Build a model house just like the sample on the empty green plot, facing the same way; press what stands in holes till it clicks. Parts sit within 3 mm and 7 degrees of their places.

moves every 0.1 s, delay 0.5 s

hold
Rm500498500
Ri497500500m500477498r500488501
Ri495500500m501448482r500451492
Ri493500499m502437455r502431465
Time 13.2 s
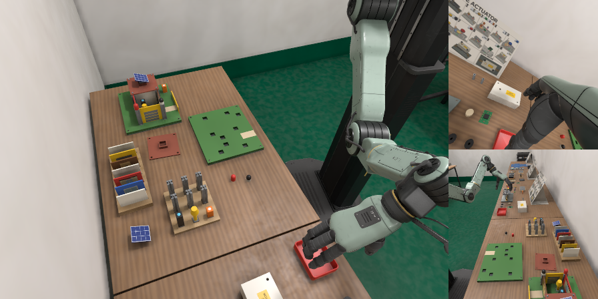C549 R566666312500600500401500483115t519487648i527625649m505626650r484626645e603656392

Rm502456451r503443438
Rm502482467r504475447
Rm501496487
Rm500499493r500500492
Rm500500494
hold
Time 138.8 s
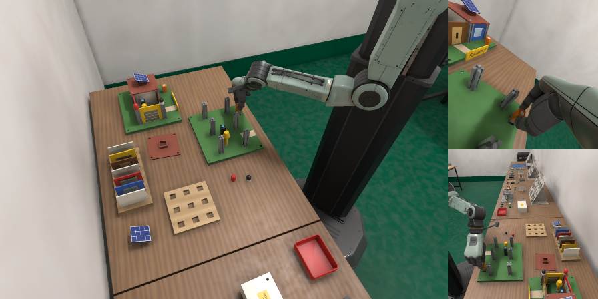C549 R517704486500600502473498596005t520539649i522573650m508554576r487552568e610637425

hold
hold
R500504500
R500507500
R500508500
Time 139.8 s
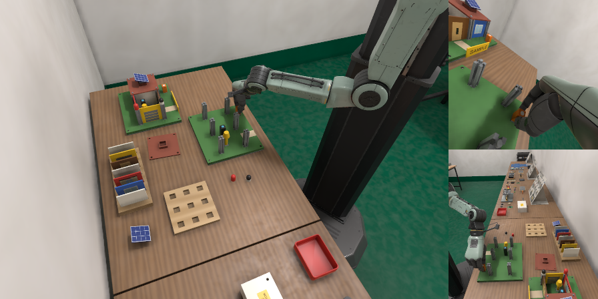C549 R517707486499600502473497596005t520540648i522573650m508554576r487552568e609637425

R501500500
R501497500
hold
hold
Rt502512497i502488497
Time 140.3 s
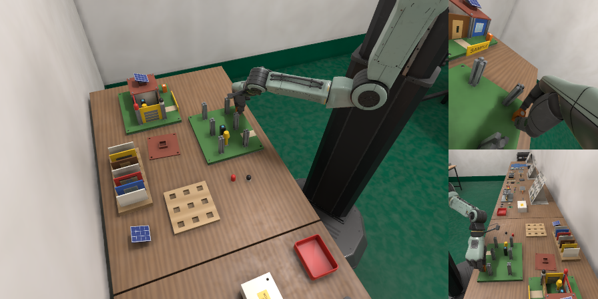C549 R517708486500600503473497596005t520539648i521573650m509554576r487552568e609637425

Rt501504499i501496499
Rt500499500i500500499
R500498500i500500499
Ri500501500
Rt500499500i500501500
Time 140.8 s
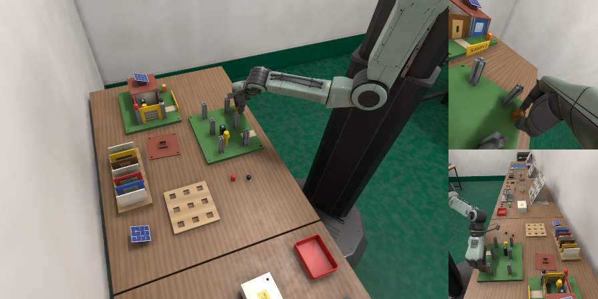C549 R517708486500600502473498596005t521539648i521573650m509554576r487552568e609637425

Rt500497500i499503500
Rt500493500i499506500m500499503r500499503
Rt499495500m500499504r500499506
Rt499498500m500499509r500499506
R500499499m499500506r500499506
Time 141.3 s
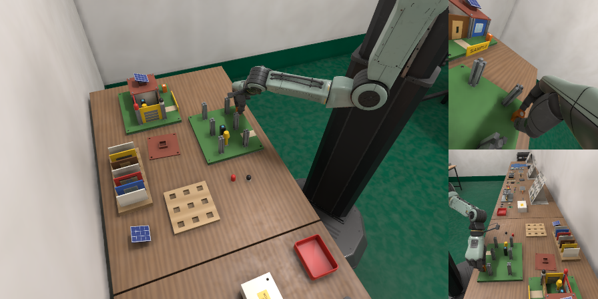C549 R517707486500600502473498596009t520537649i521575650m509554576r487552568e609637425

R500494499m499501505r500498505
R500489500m500500503r500498505
R500488500m500500503
R500489500
R500482500m500500502
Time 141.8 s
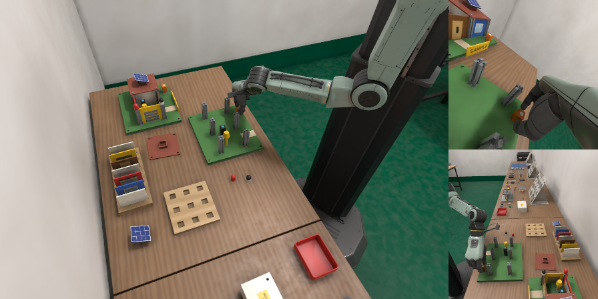C549 R517707485500600502473498596016t520532649i520581650m508553584r487550576e609637425

R500474500
R500467500m500500502
R500465500
R500471500
R500481500
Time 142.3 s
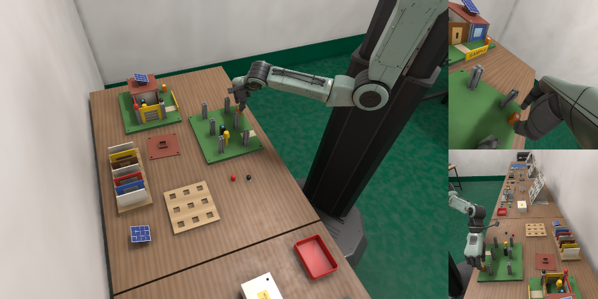C549 R517700486500600502473498596016t520532649i520581650m508553588r487548580e610637425

R499491500
hold
hold
hold
hold
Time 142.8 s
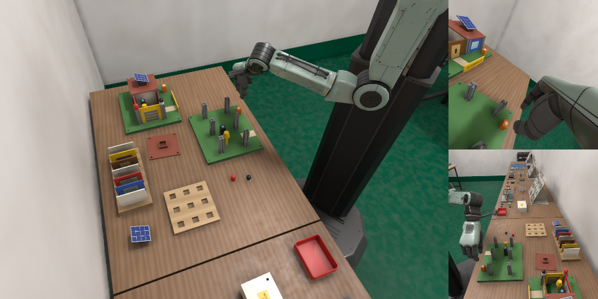C549 R518684485500600503473498596016t520532649i520581650m508553590r487548580e610637425

Rt500498500i500502500
Rt500489502i500513502m499501510
Rt500474502i503527502m498517540
Rt500464499i507535499m497550555
Rt500470497i509528497m499566543
Rt500480497i507516497m502550518
Rm503526502
hold
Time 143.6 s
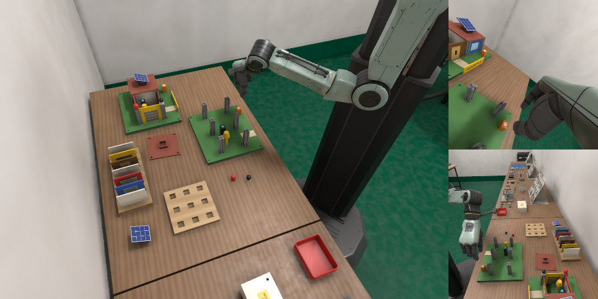C549 R517684485500600502473498596028t519525650i520591652m507553598r487548580e609637425

hold
hold
Rm500501500
R501499500e500506500
Re499510500
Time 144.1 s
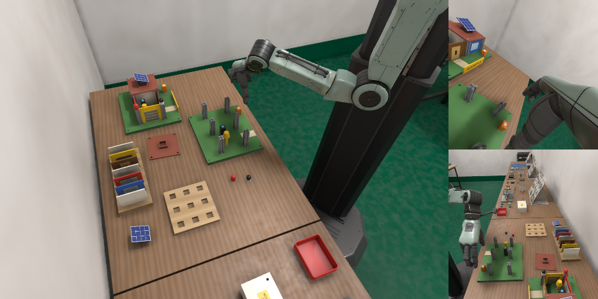C549 R517684485500600502473498596115t519487647i530625649m508624650r487548580e609637425

Re498511501
Re497512501
Re497515501
Re496517501
Re495518502
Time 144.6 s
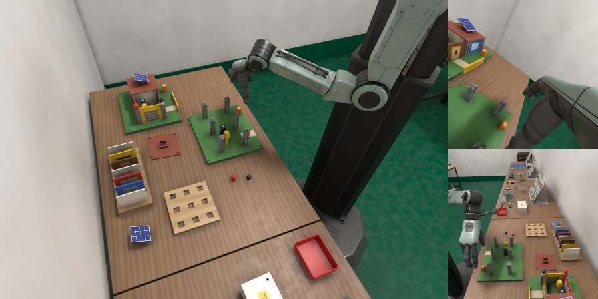C549 R518684485500600502473498596115t519487647i530625649m508626650r487548580e609639425

Re495519502
Re494520502
Re493520503
R499499501e492520503
Re492520503
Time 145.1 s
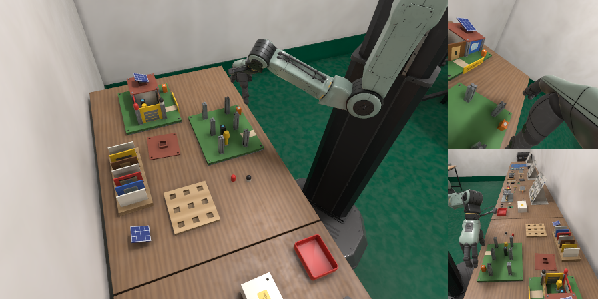C549 R518684485500600502473498596115t519487647i530625649m508626650r487548580e608648426

R500500500e492520503
Re492520503
R500500500e491519503
Re491519503
Re491517503
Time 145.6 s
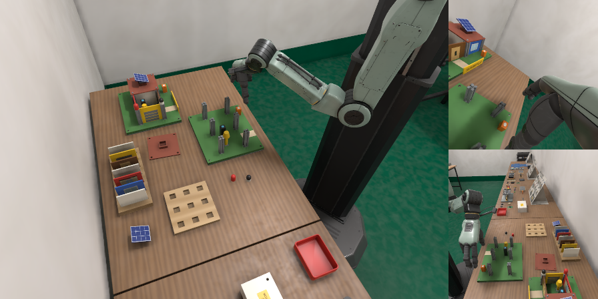C549 R517683486500600502473498596115t519487647i530625649m508626650r487548580e604659427

Re492514503
Re494511502
R500501500e495508502
Re496506501
R500501500
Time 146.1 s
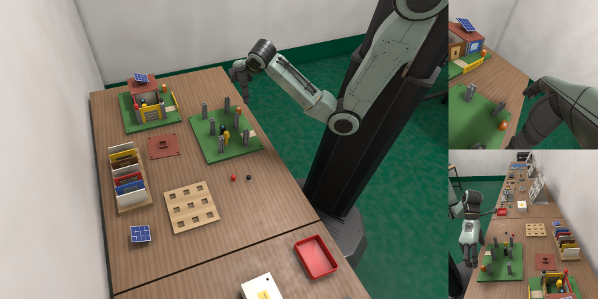C549 R518684486500600503473498596115t519487647i530625649m508626650r487548580e600669429

hold
hold
R499500499t500503501
R493500496t500509502i500496501m500496500
R485500492t500512501i500493501m500493500
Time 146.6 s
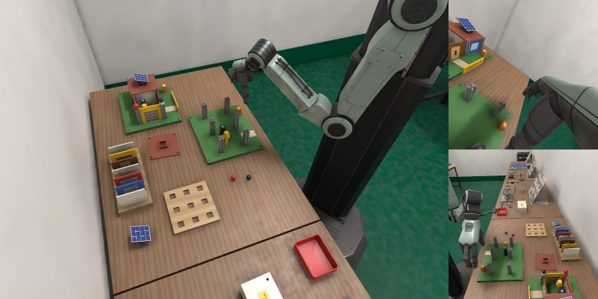C549 R517684486500600502473498596115t519487647i530625649m508626650r487548580e597673430

R474501485500500502500t500512500i500491500m500490500
R464502479499499503500t500510500i500491500m500490500
R457503476498499504500t500509500i500491500m500489500
R454503474497499506500t500510500i500490500m500489500
R453503473497498506500t500510500i500490500m500489500
R454503474497498506500t500510500i500490500m500490500
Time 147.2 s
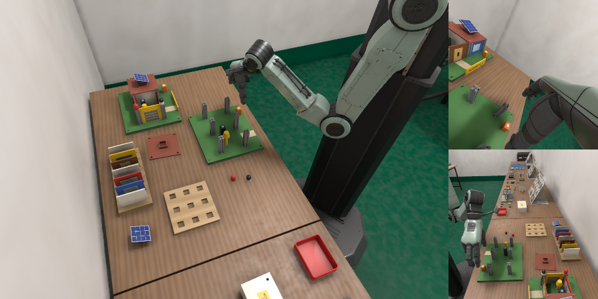C549 R513684483500600502473498596103t519498649i530619650m508620650r487548580e593673430

R454503474497499507500t500509500i500490500m500490500
R453503474497499507500t500509500i500489500m500490500
R453503474498498506500t500508500i500489500m500489500
R453503473498498506500t500509500i500489500m500489500
R453504473497498507500t500509500i500490500m500489500
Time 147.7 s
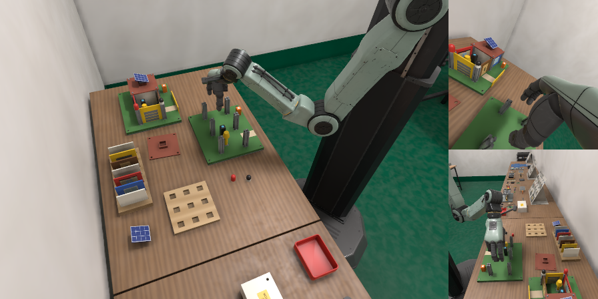C549 R485685468490600498471499596067t519515649i530601650m508601650r487548580e579669429

R454503474497499507500t500510500i500490500m500490500
R454503474498499507500t500511500i500490500m500490500
R453503474498498507500t500506500m500494500
R453503474498498507500t500504500i500494500m500495500
R454503474498499507500t500502499i500497499m500498499
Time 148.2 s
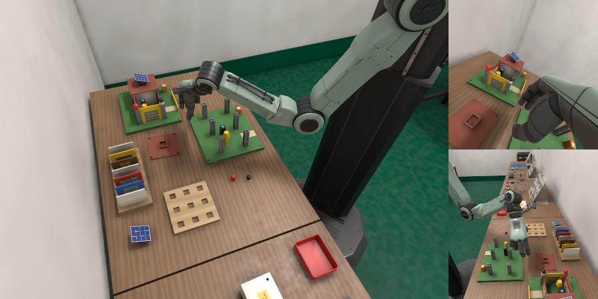C549 R461687454481598494469500595039t519527649i530585650m508585650r487548580e564663426

R455504475497499507500t501507498i500495499m500496499r500500498
R457504476497499506500t500501500i500499500m500499500r499500500
R461504479498499505500t500504499i500498499m500498499r500500499
R465505481499499505500t499498500i500502500m500501500r500500501
R474507486t500499500
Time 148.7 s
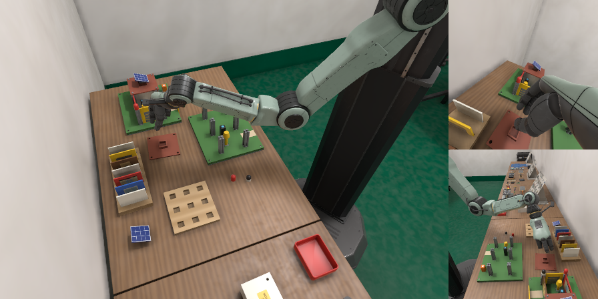C549 R435689440470595490466500594015t519538649i530572650m508573650r487548580e548653421

R484508491m500501501
R492506496t500500501
hold
hold
hold
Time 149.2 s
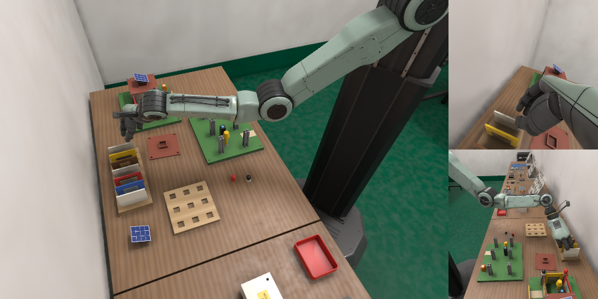C549 R413692427463592486465500594010t520542648i530570649m508571649r486548579e533638416

hold
hold
hold
R500504500
R500508500
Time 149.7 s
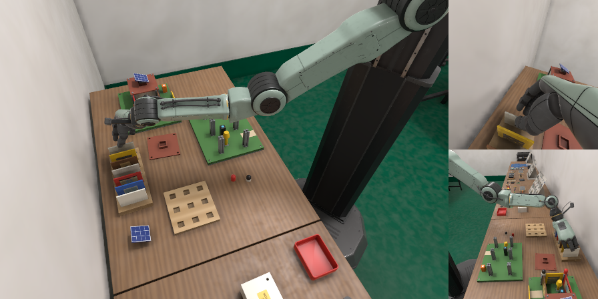C549 R409694426462591486465500594011t520541649i530571650m508572650r486548580e531635416

R500513501
R500517500
R500512500
hold
hold
hold
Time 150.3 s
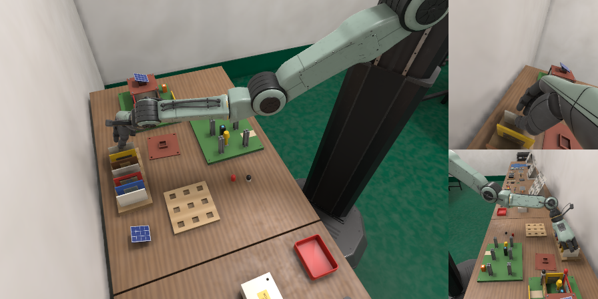C549 R409697426462591486465500594011t520541649i530571650m508572650r486548580e530634416

Rt500502500i500499500m500498500
Rt500506500i500496500m500495500
Rm500495500
Rt500505500i500495500m500495500
Rt500501500i500495500m500499500
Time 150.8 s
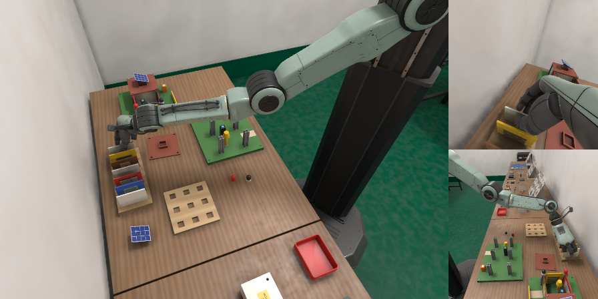C549 R409700426462591486465500594011t520541649i530571650m508572650r486548580e530633416

Ri500495500
Rt500505498i500499499m500497498
Rt501512496i499498498m500494497r500500498
Rt501517494i499495497m500493497r500500496
Rt501517495i499493498m499492497
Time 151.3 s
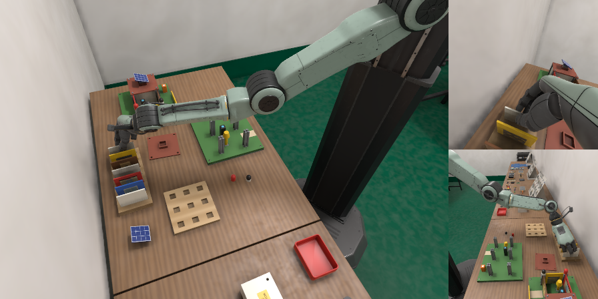C549 R409700426462591486465500594002t520546649i531566650m508567651r486548580e530633416

R500498500r500500496
R500491500r500500497
R501483501i498493497r500500497
R507478504r500501497
R513476509
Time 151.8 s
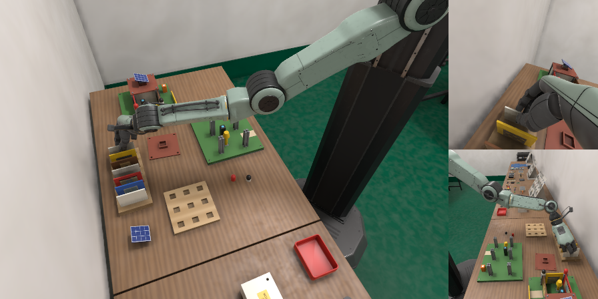C549 R409700426462591486465500594000t520548649i531566650m509566650r486548576e530633416

R518477512t502515494r500501497
R524481517
R529487521r500501497
R534489524
R539489526501500500500
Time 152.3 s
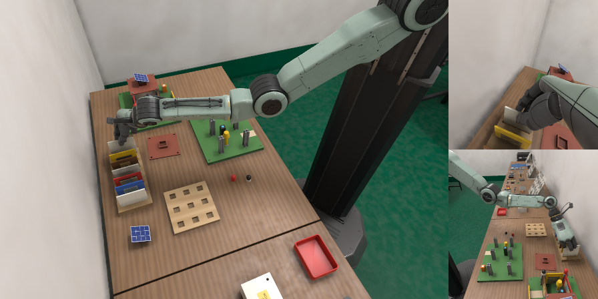C549 R412691428462591486465500594000t520548649i531566650m508566650r486549571e534639417

R541490529r500501499
R542491529501501500500
R542492530
R541492529
R541491529501501500500
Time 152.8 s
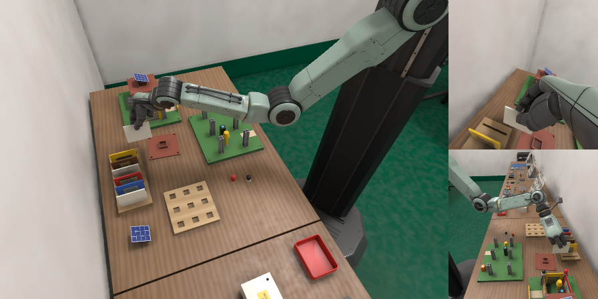C549 R429683439461591486465499594000t520548649i531566650m508566650r486550568e549653422

R542491529
R542492529
R542492530501501499500
R542491530
R541491529501501500500
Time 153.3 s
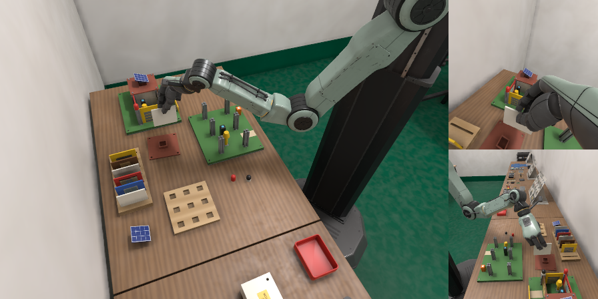C549 R452678455460591488466497594000t520548649i531566650m508566650r486551567e567664428

R540493528
R539496527
R535499525501500499500
R531503522
R522509515501501500500
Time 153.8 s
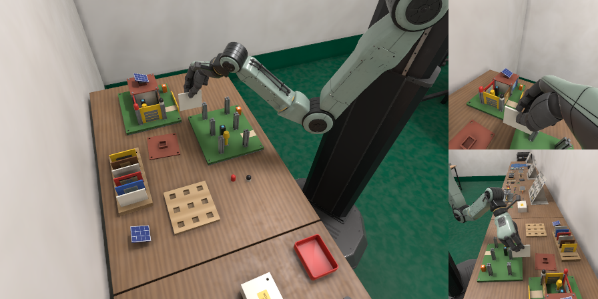C549 R475672471460591490467496594000t520548649i531566650m508566650r486551567e582670431

R512513508
R504510503
hold
R500501500
hold
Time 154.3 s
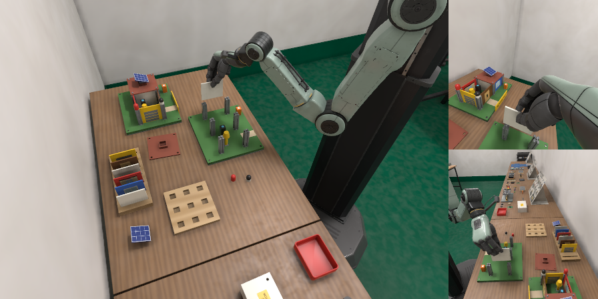C549 R493674483460591491467495594000t520548649i531566650m508566650r486551567e594673432

hold
R500501500499499499500
R500503500499498498500
R500503501m500492496
R500503501
R500505500
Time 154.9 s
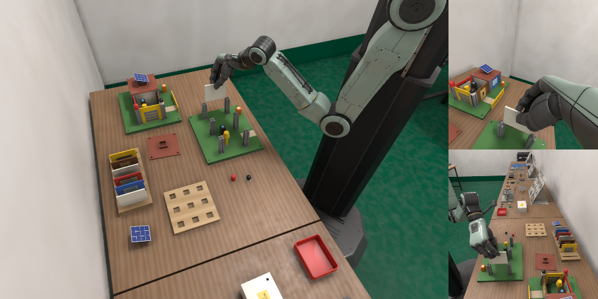C549 R494676484460591491468495595000t520548649i531566650m508566650r486551567e597673431

R500506499
R500504499
hold
hold
hold
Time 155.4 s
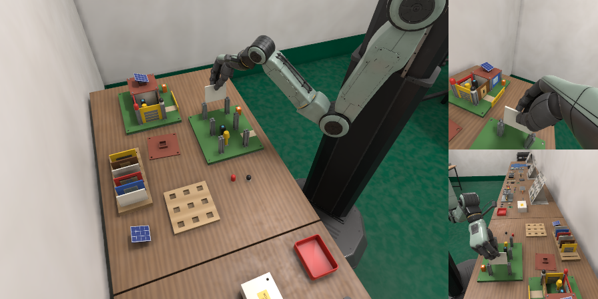C549 R494678484462592490466496594000t520548649i531566650m509566650r486551567e596673431

R501506500
R500514500
R500522500
R500526500
R501529500
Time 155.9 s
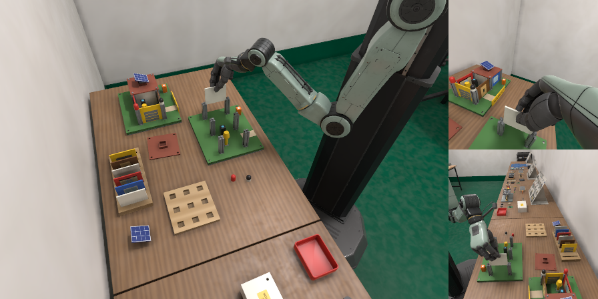C549 R494679484461592490466496594000t520548649i531566650m509566650r486551567e597673431

R501527500500500500500
R500521500
R500514500
hold
R500501500
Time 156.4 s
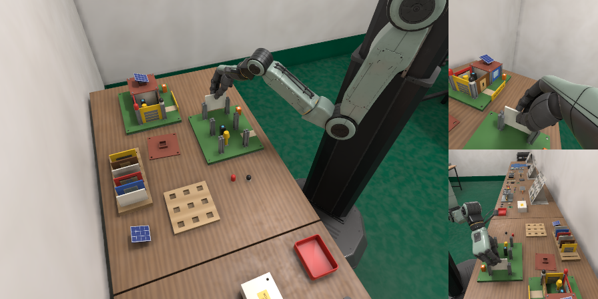C549 R494693484462592490466496594000t520548649i531566650m509566650r486551567e602674428

hold
hold
Rt501507498i499496499m499496498
Rt501500500i500499500m500499500
Rt500499500i500501500m500501500
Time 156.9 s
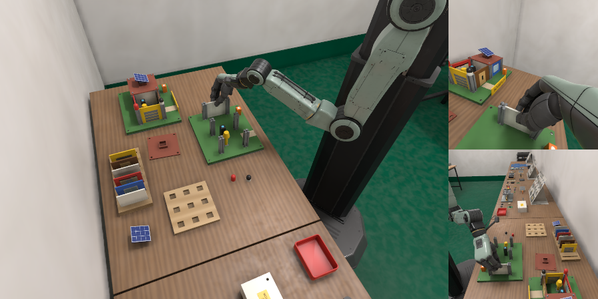C549 R494698484462592490466496594000t520548649i531566650m509566650r486551567e604674427

hold
Rt500500499i500501500m500501500
R500501500t500499500i500502500m500501500
Rt500495500i500505500m500505500r500500501
Rt499495500r500498506
Ri500502500r500497508
Rr500497508
R500494500r500499506
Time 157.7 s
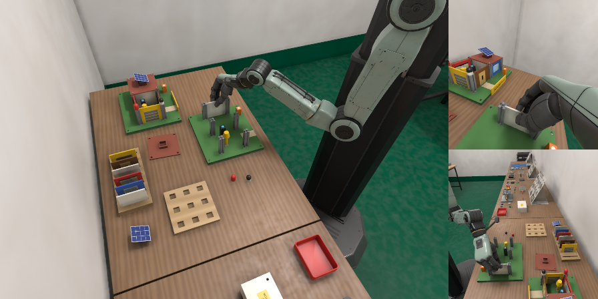C549 R494698484462592490466496594004t520545649i531568650m509568650r486551567e604674427

R500486500r500500504
R494479495m499499500
R483475485r500500501
R471479476500500499500r500500501
R462488469500500497500
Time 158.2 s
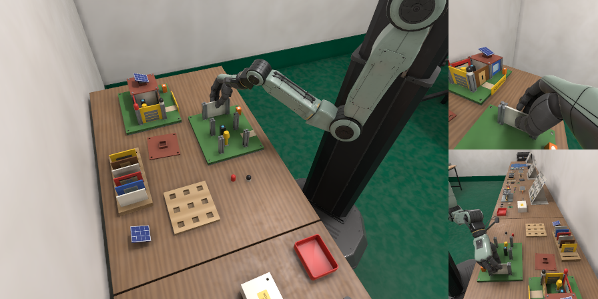C549 R494697484462592490466496594012t519541649i531571650m509572650r486548577e604674428

R459496466500499496500
R459500466500499497500
R459502466500499497500
R459502465500499497500
R459502465500500497500
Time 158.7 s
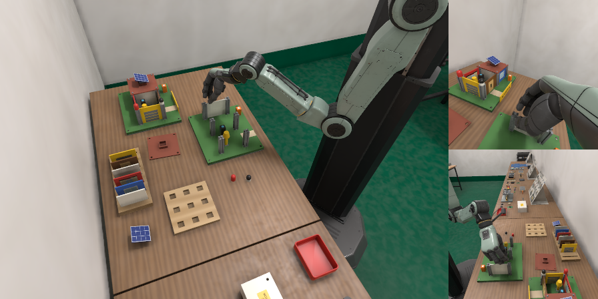C549 R480687472464593490466497594012t519541648i531571650m508571650r486548580e592672430

R458502466501500498500
R458502466501499498500
R459502465500499497500
R459501465500500497500
R459501466500500498500
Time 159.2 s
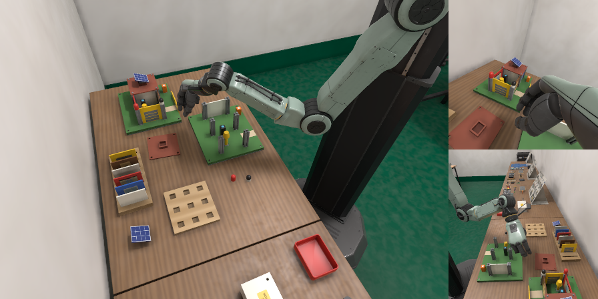C549 R460688455470595490465498594012t519541648i531571650m508571650r486548580e571666427

R462502468500499498500
R466502472500499498500
R469502475500500499500
R474503478500500499500
R478503482
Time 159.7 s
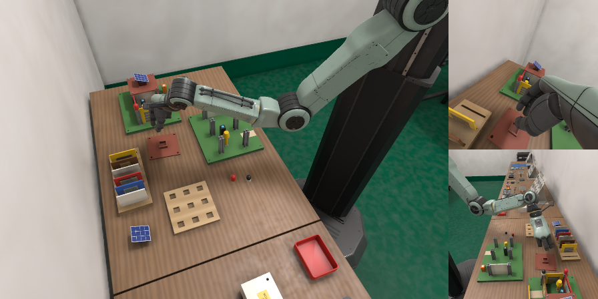C549 R436689436475596491465499594012t519541649i531571650m508571650r486548580e549653420

R479504483500500500500
R484506487
R489507491
R495506496
hold
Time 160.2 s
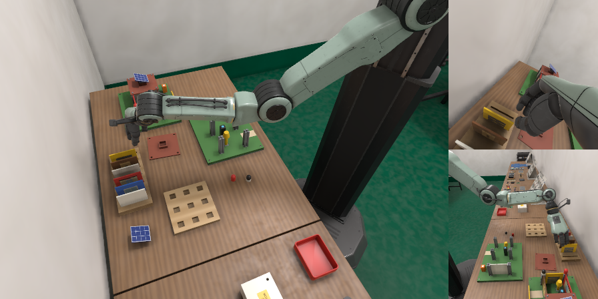C549 R420691423479597492465500594012t519541649i531571650m508571650r486548580e533637413

hold
R500500500
hold
hold
hold
